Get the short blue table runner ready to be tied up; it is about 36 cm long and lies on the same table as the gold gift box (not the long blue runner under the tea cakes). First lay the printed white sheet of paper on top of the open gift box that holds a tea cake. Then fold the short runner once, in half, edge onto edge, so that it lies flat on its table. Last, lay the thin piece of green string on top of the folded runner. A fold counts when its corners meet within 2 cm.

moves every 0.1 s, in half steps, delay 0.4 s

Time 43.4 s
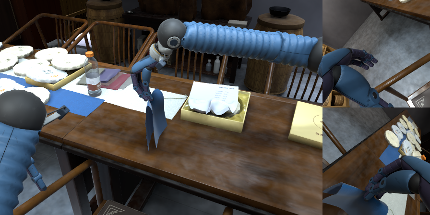C534 R489621445508600497407508537000t513527644i521540642m505540641r489542638e629583444 L419622358500600500592500460116t515527639i523389642m506389642r489389637e441615233

hold
hold
hold
hold
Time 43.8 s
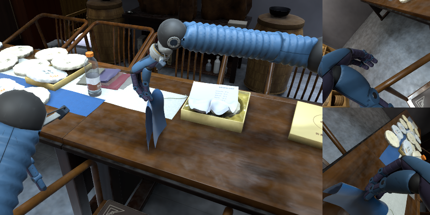C534 R489621445508600497407508537000t513527644i521540642m505540641r489542638e629583444 L419622358500600500592500460116t515527639i523389642m506389642r489389637e441615233

R477512507498500496500e466520502
R454528516497500493500e432538503
R436542524496500491500e415550501
R432548526497500489500
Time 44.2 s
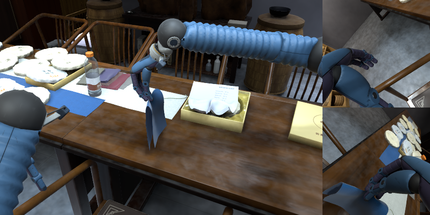C534 R489621445508600497407508537000t513527644i521540642m505540641r489542638e629583444 L419622358500600500592500460116t515527639i523389642m506389642r489389637e441615233

R430550525497500489500
R430550525497500489500t504532496
R433552524496500488500
R433556524496500488500
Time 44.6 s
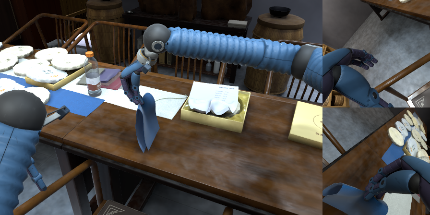C534 R479628449513599494408515536000t513527644i521540642m505540641r489542638e618589444 L419623359500600500591500460116t515527639i523389642m506389642r489389637e441615233

R435558525497500489500
R436560524499500487500
R440560521497500489500
R442562521498500492500
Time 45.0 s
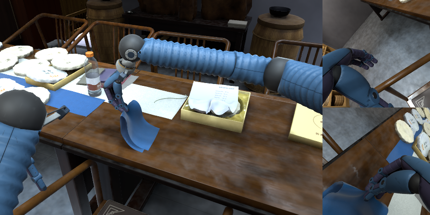C534 R465640455523597490410525535000t513527644i521540642m505540641r489542638e598599442 L419622358500600500592500460116t515527639i523389642m506389642r489389637e441615233

R451554519498500492500
R461542513500500493500e432508474
R480522506
hold
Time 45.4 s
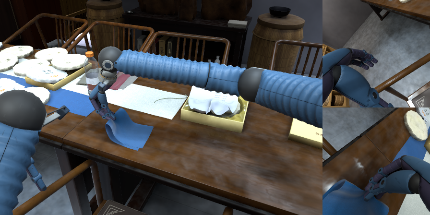C534 R451654460531594486412534534000t513527644i521540642m505540642r489542638e578605437 L419622358500600500592500460116t515527639i523389642m506389642r489389637e441615233

hold
R501496498
R499496497500500500500i496485491m501493495
R499494497t503517500i500498497m501505499r500511501
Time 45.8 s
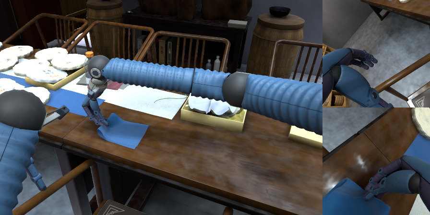C534 R444662463535592486414538534000t513527644i521540642m505540642r489542638e566607433 L419622358500600500592500460116t515527639i523389642m506389642r489389637e441615233

R501492498t502490501i502518501m501524502r500529502
R501490498t501472498i503539501m500538502r500540501
R502490497t501464496i501535500m500537500r501527499
R502490497t500477497i498522500
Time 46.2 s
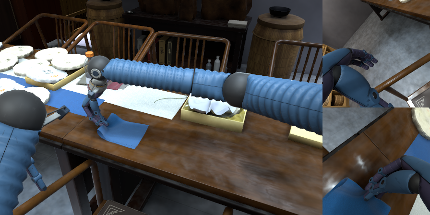C534 R444662462535592486414538534000t514527644i522541642m506541642r489542638e566607433 L419622358500600500592500460116t515527639i523389642m506389642r489389637e441615233

R501492498t500492499i499514499m500512499r500506498
Ri498511500m500507500
Ri499510499
R502498497
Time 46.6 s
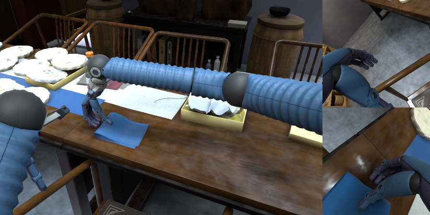C534 R444661463535593486414538534061t515501643i525576642m506579642r490580639e566607433 L419622358500600500592500460116t515527639i523389642m506389642r489389637e441615233

Ri500506500
R501498498500502500500t500501500i501501501m500500501r500498500
R501488498502510501500t500504500i501496501m500496500r500495500
R501476498506518501500i501495500m500495500
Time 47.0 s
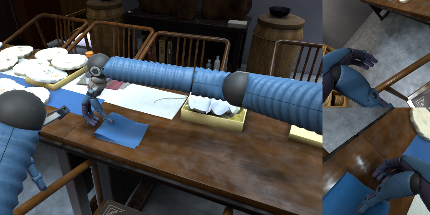C534 R444660463535593486414538534074t515497643i522585641m506587642r489585637e566606433 L419622358500600500592500460116t515527639i523389642m506389642r489389637e441615233

R501464498508526503500t500504500i500495500m500495500
R504456498508532505500t500501500i500499500m500500501
R510456495508536505500t500506501i500497500m500499500
R515460491511536505500t499500500i500498500m500497500
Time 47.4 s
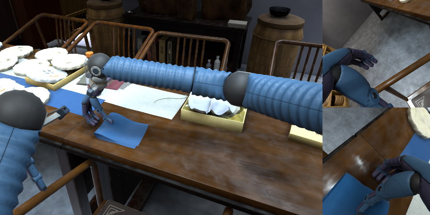C534 R444659463533593485415537538070t515499643i523585642m506585642r489582637e566606433 L419623358500600500592500460116t515527639i523389642m506389642r489389637e441615233

R517470487511536505500
R520478487508536505500m500498500
R524486484508534505500e520500506
R528488482510534504500t500499500e520500506
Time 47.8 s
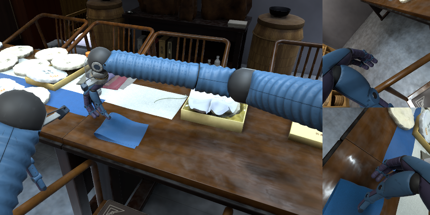C534 R445651462526595484426531560062t515505644i523580642m506583642r489581637e570604435 L419622358500600500592500460116t515527639i523389642m506389642r489389637e441615233

R534490479510536504500e523504505
R538494474508536505500
R539494472508534505500
R539492475510534504500
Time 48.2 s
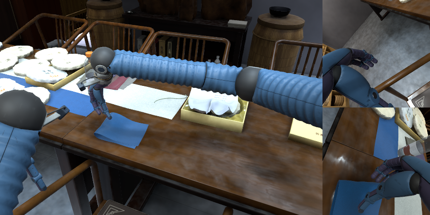C534 R449648460518597485444523579061t515503643i523580642m506580642r489581637e575604437 L419622358500600500592500460116t515527639i523389642m506389642r489389637e441615233

R538494474510536504500
R538494474510536504500
R538494474510536504500
R536496476508534505500
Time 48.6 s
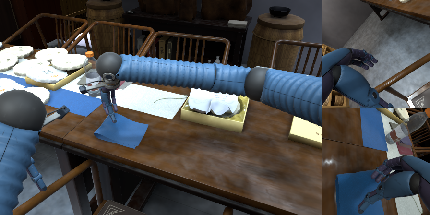C534 R457647455510599488466515593062t515503643i523580642m506580642r489581637e583605438 L419622358500600500592500460116t515527639i523389642m506389642r489389637e441615233

R532498480507534504500e504508498
R529504480508534503500e499508497
R536516476506526501500
R547530470504516500500
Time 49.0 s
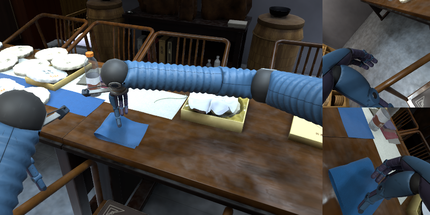C534 R464647450504600493492507599062t515503643i523580642m506580642r489581637e587607439 L419622358500600500592500460116t515527639i523389642m506389642r489389637e441615233

R545538476503508499500
R532538482
R516524489
hold
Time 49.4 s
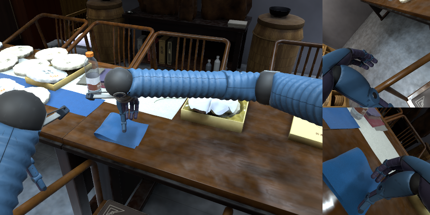C534 R471650446500600498513502599062t515503643i523580642m506580642r489581637e590608438 L419623358500600500591500460116t515527639i523389642m506389642r489389637e441615233

hold
hold
R500508496
R500520493502500501500
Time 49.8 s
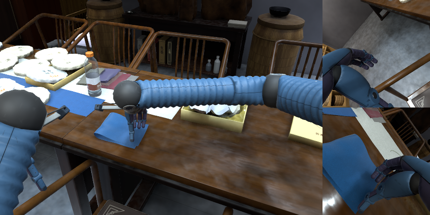C534 R477657443500600499515501599062t515502643i523580642m506580642r489581637e596611438 L419622358500600500592500460116t515527639i523389642m506389642r489389637e441615233

R500524493
R500518496
R502512497
R502508497
hold
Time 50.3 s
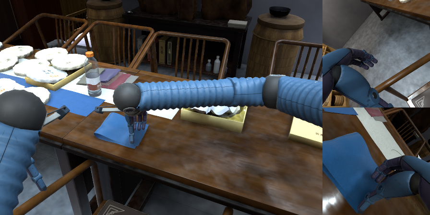C534 R477660443500600499515501599062t515503643i523580642m506580642r489581637e596612438 L419622358500600500592500460116t515527639i523389642m506389642r489389637e441615233

hold
hold
R501500498
hold
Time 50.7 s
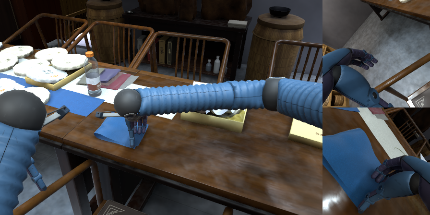C534 R477664442500600499515501599062t515502643i523579642m506580642r489581637e597613437 L419622358500600500592500460116t515527639i523389642m506389642r489389637e441615233

Ri500501501
R499500497
Rt501501500m500501501
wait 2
R501502498
hold
R502502497500500500500i501502500
hold
Rt499500500
R501500498500500500500
hold
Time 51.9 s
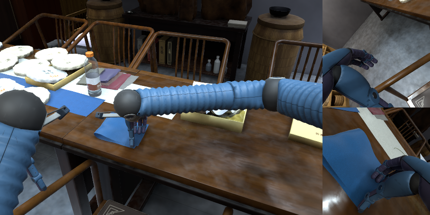C534 R477664443500600500516500599061t515503643i523579642m506579642r489581637e596614437 L419622358500600500592500460116t515527639i523389642m506389642r489389637e441615233

Rm501502501
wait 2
R500500496t500503500i500497500m500497500r500497500
R499500490t500505501i500495500m500495500r500495500
R499502487498498499500r500495500
R501502487497500501500t500504500i500495500m500496500r500496500
R500500488497500501500t500506501i499496500m500499500r500495500
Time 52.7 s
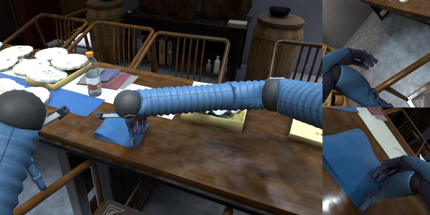C534 R477664443500600500516500599062t515503643i523580642m506580642r489580637e596614437 L419622358500600500592500460116t515527639i523389642m506389642r489389637e441615233

Rt501518502i499490498m499495499r500495500
R500502496t501527502i498485497m499492498r500495500
Rt501520501i499489498m500494499
Rt501511500m500495500r500495500
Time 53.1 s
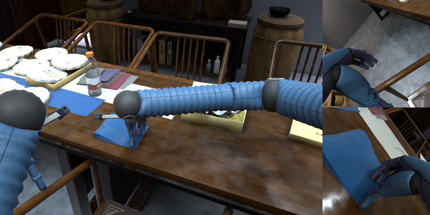C534 R477664441499600500516501599052t515508644i524576642m506574642r489575637e596614437 L419622358500600500592500460116t515527639i523389642m506389642r489389637e441615233

Rt501503500i500498501m500496501r500493500
Rt500501500r500493500
Rt500499499i501499501r500494500
Rt500499499i501500501
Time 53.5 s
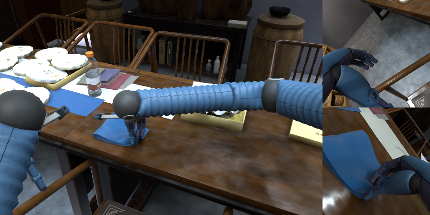C534 R476663440499600499515501599025t515525646i522564640m506567641r489569637e596614437 L419622358500600500592500460116t515527639i523389642m506389642r489389637e441615233

Rt500499500m500498500r500497500
Ri500499501m500497500r500497500
hold
Rt500499500
